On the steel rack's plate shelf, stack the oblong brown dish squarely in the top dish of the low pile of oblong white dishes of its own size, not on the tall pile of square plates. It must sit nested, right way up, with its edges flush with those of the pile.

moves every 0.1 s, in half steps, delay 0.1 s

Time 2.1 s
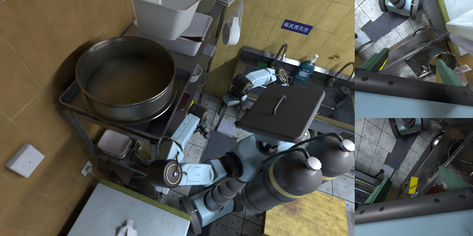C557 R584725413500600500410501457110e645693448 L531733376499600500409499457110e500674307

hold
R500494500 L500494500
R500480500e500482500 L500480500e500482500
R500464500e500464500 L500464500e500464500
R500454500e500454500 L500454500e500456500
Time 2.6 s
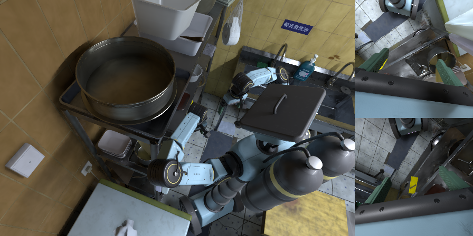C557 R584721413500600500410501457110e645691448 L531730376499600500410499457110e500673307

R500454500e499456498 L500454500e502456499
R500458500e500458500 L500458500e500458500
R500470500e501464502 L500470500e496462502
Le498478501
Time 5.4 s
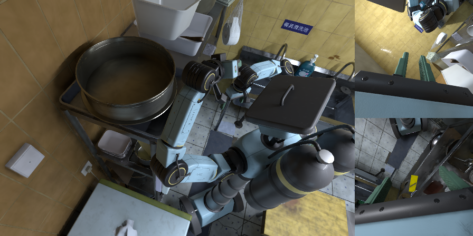C557 R584711413500600500410501457110e645679448 L555613383568532567429553546026e503658307

L506426392519538473500
L498438384515544472500
L489454383509548475500
L481468389505548476500
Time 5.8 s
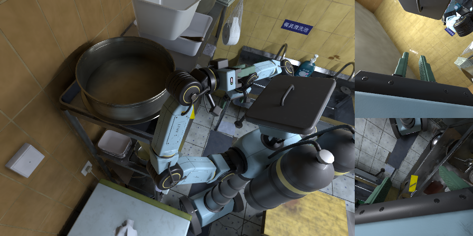C557 R584711413500600501410501457110e645679448 L555597359589508546459557571026e500662306

L473486396503548480500
L467500408500546485500
L467510423499538487500
L472514440499530492500
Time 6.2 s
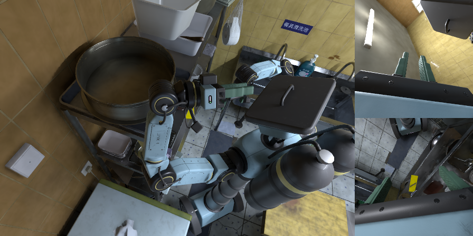C557 R584711413500600500410501457110e645679448 L549594337599493513493559580026e495669306

L482510466498518496500
hold
hold
L503500503500500500500
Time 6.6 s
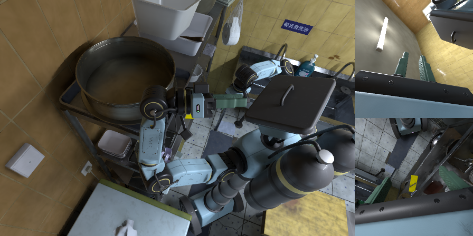C557 R584711413500600500410501457110e645679448 L546596331600490503503560580026e492673305

L501500502
L497500497500502500500
L491502482499510498500
L484504466498520496500
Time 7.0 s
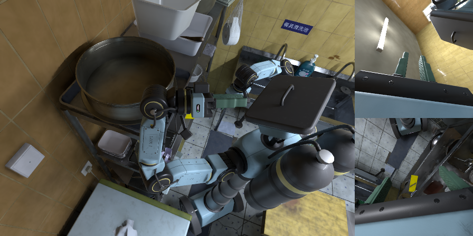C557 R584711413500600501410501457110e645679448 L546596330600490501505560580026e492673305

L474512446498530494500
L465520430497538493500
L455536417498540490500
L451550406498540490500
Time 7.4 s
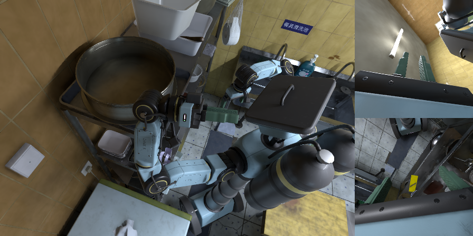C557 R584711413500600500410501457110e645679448 L540599317596485478527560575026e490677305

L452566407499534487500
L457578416498524486500
L462588427497514482500
L466596438497508482500
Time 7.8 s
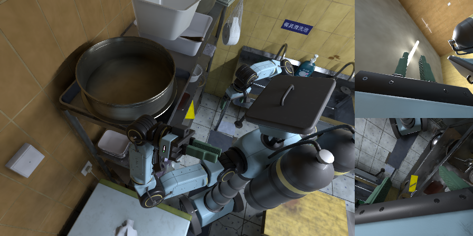C557 R584711413500600500410501457110e645679448 L530615298587474458549557566026e487696298

L470600452494504481500e525634455
L472604464492500480500e539634458
L472606474488500477500e555638465
L469608482486500476500e572636469
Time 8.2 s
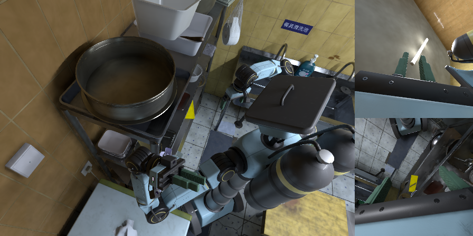C557 R584711413500600500410501457110e645679448 L523637287581458459559552562026e492726288

L467610492483500474500e588626471
L466612496482500473500e604616473
L468610502482500471500e615600475
L471610503479500470500e623582478
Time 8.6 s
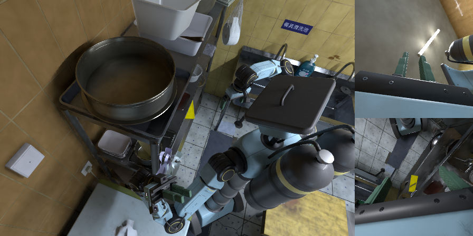C557 R584711413500600500410501457110e645679448 L516661285569436466569545556026e511755282

L472612505479502470500e628566481
L474612506478504468500e627548483
L478612509478504466500e625532484
L481614508477504464500e620518488
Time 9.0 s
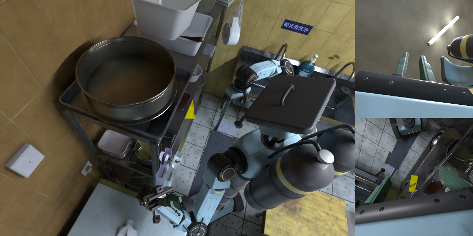C557 R584711413500600500410501457110e645679448 L510686287550416477581535547026e539770277

L486612508477506464500e612506489
L490614508476506462500e604496490
L493616509475508460500e597488493
L497616508477508460500e585482496
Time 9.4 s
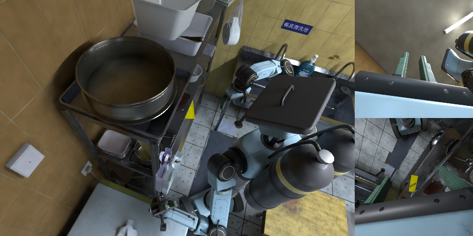C557 R584711413500600500410501457110e645679448 L507712288522403492591517539026e565772275

L502616510476508458500e579494513
L504616516476510458500e571498521
L506618519476512458500e555490512
L506618526476512458500e543484504
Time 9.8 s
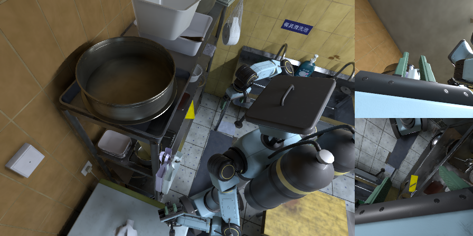C557 R584711413500600500410501457110e645679448 L507738290489401510595492531026e583770277

L509616533478512457500e535486501
L510614546478514455500e529488501
L508608563476518456500e522490502
L504598580476520456500e515492500
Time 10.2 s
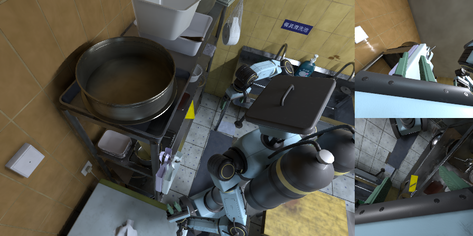C557 R584711413500600500410501457110e645679448 L510764298458414528590465526026e591767278

L498582596477520460500e511494500
L494564608476520462504e506496500
L490548619478520466500e503498501
L489536623479518470497e499502503
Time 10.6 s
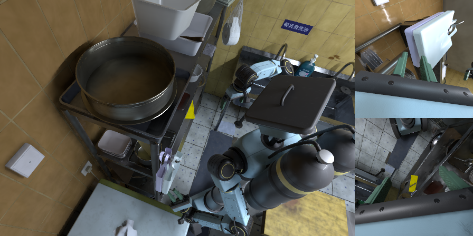C557 R584711413500600501410501457110e645679448 L509781320441436549579443521030e593766279

L488524626481518473500
L489516627481516473500
L491510627479514474500
L494508628479514476500
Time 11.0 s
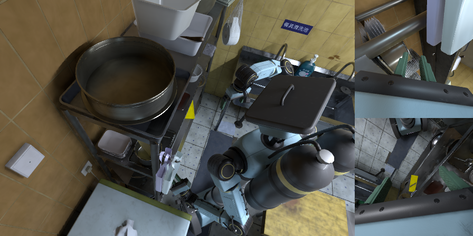C557 R584711413500600501410501457110e645679448 L507788347436457563568430522027e593768281

L497504626481514475500e483522516
L499502626481514475500
L504500626479516476500
L506498627480516478500
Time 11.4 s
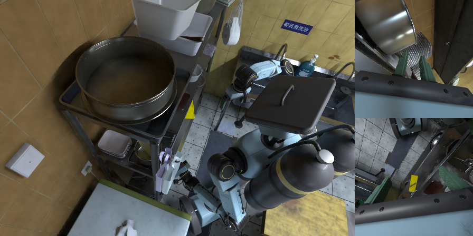C557 R584711413500600501410501457110e645679448 L506790375436479574557422526027e590773285

L509496624480516478500
L510496625479518476504
L512496625479522474500
L514496624479522474497
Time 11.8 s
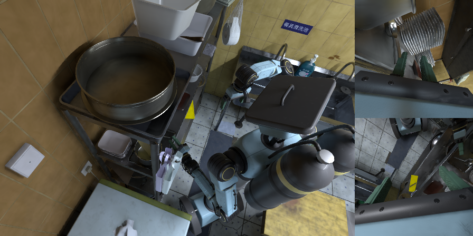C557 R584711413500600501410501457110e645679448 L508791402444501583545417532031e583781295

L515496623477524475500e421538582
L515498623476526473500e413532594
L518498624476528473500e401524603
L518502620475530471500e397510609
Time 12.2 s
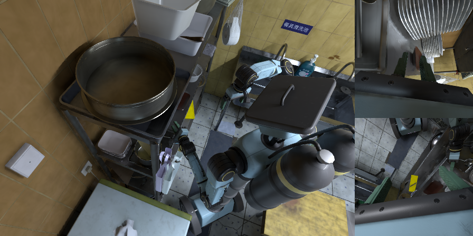C557 R584711413500600501410501457110e645679448 L511791429461526588534415540028e566789312

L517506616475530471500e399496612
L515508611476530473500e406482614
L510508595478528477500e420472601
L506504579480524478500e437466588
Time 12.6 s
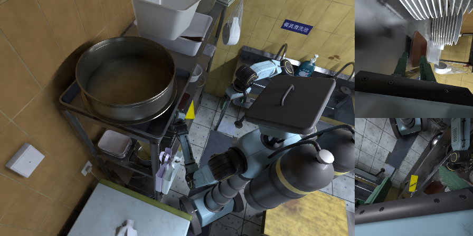C557 R584711413500600501410501457110e645679448 L514793454487547587525416548028e546789336

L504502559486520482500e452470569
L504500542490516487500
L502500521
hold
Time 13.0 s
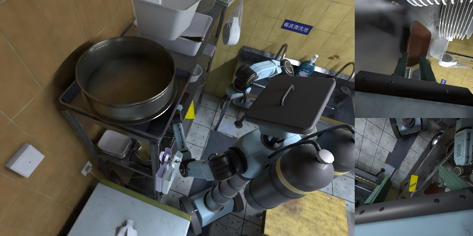C557 R584711413500600501410501457110e645679448 L515795465505556583521418553028e535783352

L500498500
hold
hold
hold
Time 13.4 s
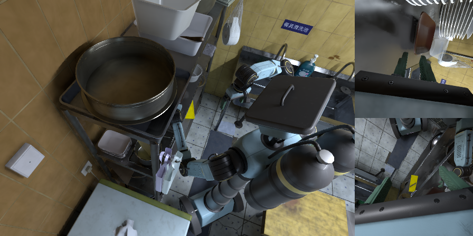C557 R584711413500600501410501457110e645679448 L515794466505556583521418553028e534782353

hold
L500500500
hold
L499502503500500500503
L493502516500496500500
L487504531498490501495
L484506541496486502500
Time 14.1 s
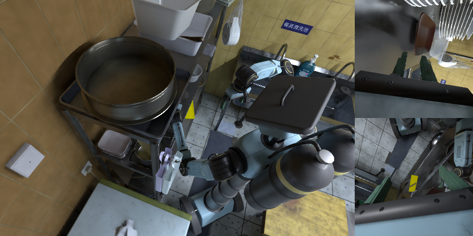C557 R584711413500600501410501457110e645679448 L515795467504555583521418554031e535782354

L483508544496484502500
L486510536498488501500
L493510525498492501500
L496506512
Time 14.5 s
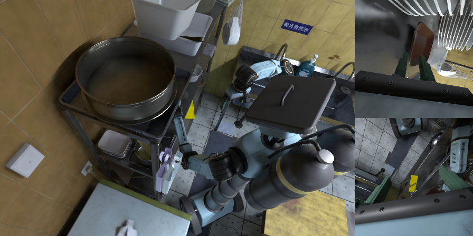C557 R584711413500600501410501457110e645679448 L511797476495557582516420557026e536779362

hold
L500500500
hold
L500502500
L499508509
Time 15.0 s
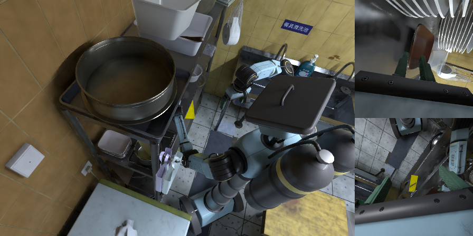C557 R584711413500600501410501457110e645679448 L511798477493558581515420558026e537778364

L499516518503500501500
L498520522
L496520523
L497516520
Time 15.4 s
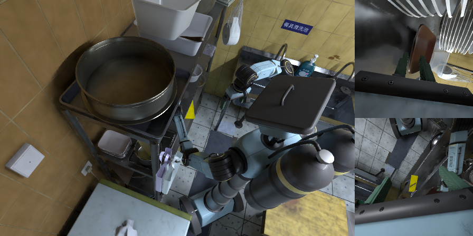C557 R584711413500600501410501457110e645679448 L511801481493557582515419557026e537777366

L498516516
L499508509
hold
hold
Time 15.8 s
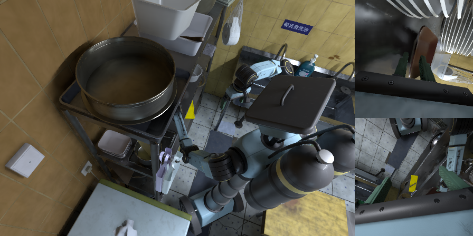C557 R584711413500600501410501457110e645679448 L510804484493557582515419557026e537775369

L500502500498500501474
hold
hold
hold
hold
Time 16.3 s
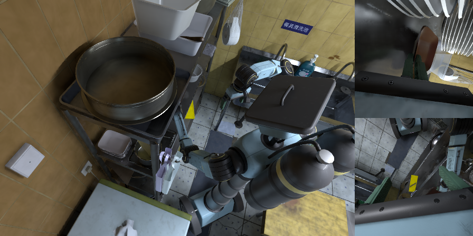C557 R584711413500600500410501457110e645679448 L510804484493558581516420558006e537775369

hold
L500496500
L500492500
L500484500e507500501
L500474500
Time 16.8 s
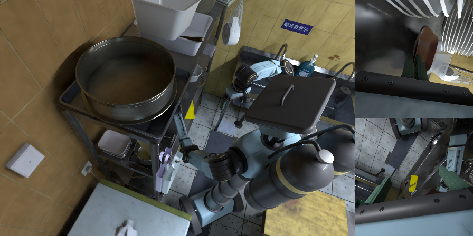C557 R584711413500600500410501457110e645679448 L510804484493558581516420558006e537775369

L500470500
L500468500
L500474500504500498500
hold
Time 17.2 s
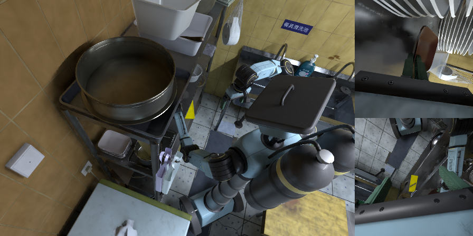C557 R584711413500600500410501457110e645679448 L510798484493558581516420558006e537775370

hold
hold
L507482486503498501500
L514464471502494499500
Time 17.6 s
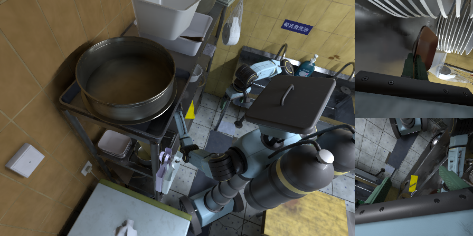C557 R584711413500600500410501457110e645679448 L510797484493557582515420558006e537775370

L519450458502492499500
L524442452500492500500
L528436441500488500500e533522476
L531436432502482499500
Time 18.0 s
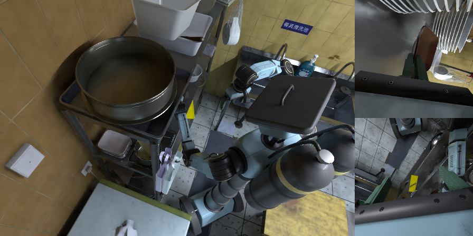C557 R584711413500600500410501457110e645679448 L514786476489558581512420559006e540779365

L530442421502476499500
L529452413502472499500
L528468404502470499500e561526460
L523484402501468502500e567524451
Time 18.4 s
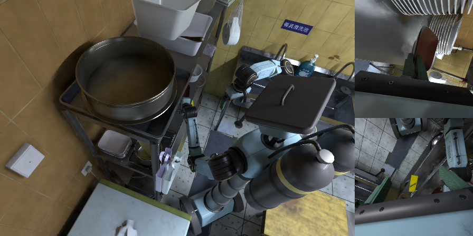C557 R584711413500600500410501457110e645679448 L520774459475557578502420560006e550784358

L517496403501464502500
L511504405502464499500
L499510412502464499500
L489512418500464500500
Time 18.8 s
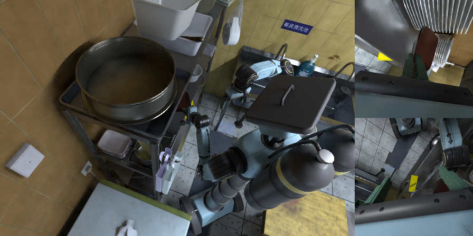C557 R584711413500600500410501457110e645679448 L525772438455557569488420558006e563789347

L477512427499464498500
L468512437499464498500
L459510441500462500500
L454506445500462500500e501500491
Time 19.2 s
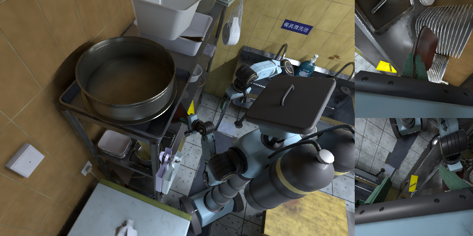C557 R584711413500600500410501457110e645679448 L520774422438558553472420554006e571790339

L447498448500464500500e477504501
L439488451501464502500e473502513
L431474452499464503500e480498530
L427460454499466503500
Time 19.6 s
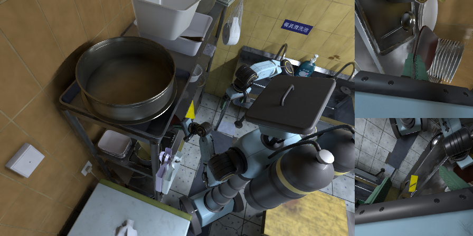C557 R584711413500600500410501457110e645679448 L509773410425557534458420544006e569790339

L426450455501466502500
L421444454500466500500e468482571
L416448457501470497500e458478571
L413456462500476496500
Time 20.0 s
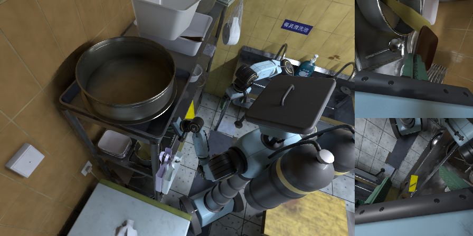C557 R584711413500600501410501457110e645679448 L492763399419558512448421532006e563787352

L407476467499480498500
L402494471499484498500
L400512471497488499500
L403526474498492501500
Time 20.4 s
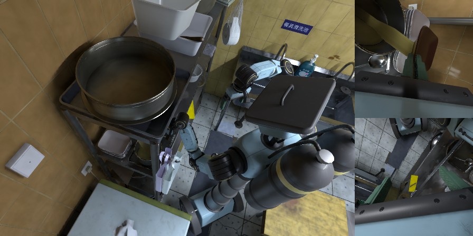C557 R584711413500600501410501457110e645679448 L472758392421561499440423523006e549783362

L409536477498494501500
L415540476498494501500
L427542480500496500500
L442540485500498500500
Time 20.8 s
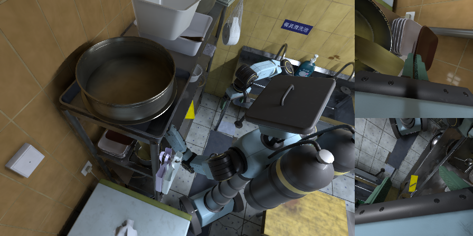C557 R584711413500600501410500457110e645679448 L452765385422562493438424521006e539782358

L456534488
L468528491
L483516496
hold
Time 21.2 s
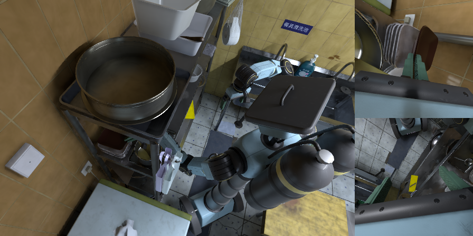C557 R584711413500600500410501457110e645679448 L441773382423563492437425520006e535782355

L500498500501498502500
hold
L503498501499500503500
hold
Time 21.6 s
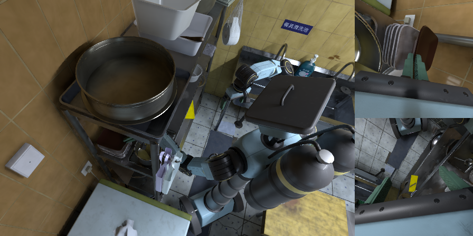C557 R584711413500600500410501457110e645679448 L440774382423563492437425519006e535782355

L500500500
L498508501
L496516500
L496520500499500503500
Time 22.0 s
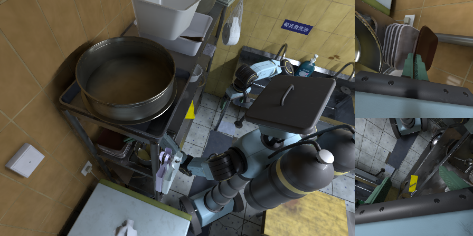C557 R584711413500600500410501457110e645679448 L440775382422562491438425520006e535782354

L496520502
L498518501498502501500
L500518500
L500514500
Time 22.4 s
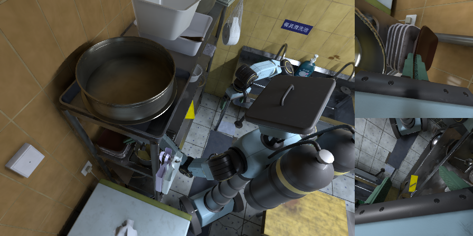C557 R584711413500600500410501457110e645679448 L440779382422562491438425521006e536783353

L502510499
L502504499
hold
hold
